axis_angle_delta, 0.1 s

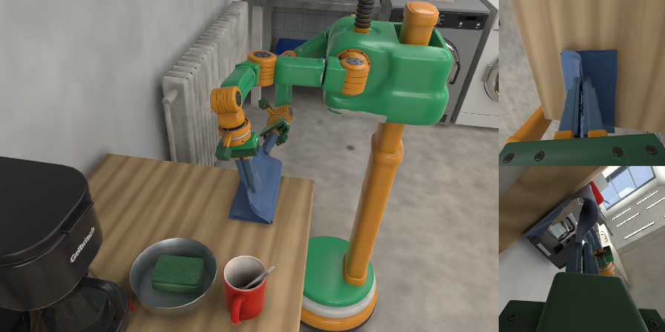R 267 240 915, 9 100 3, -75 5 66, 3. L 273 413 930, -23 0 -97, 97 1 -23, 3. Camera 145 1094 1516, 15 -78 -60, -98 -20 1

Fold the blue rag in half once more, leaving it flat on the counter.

right position: 1.0 0.0 -1.0; rotation: -0.17 0.98 -0.11 9.5; gripper: 0.1
left position: 1.1 0.1 -1.0; rotation: -0.06 1.00 0.00 2.9; gripper: 0.0
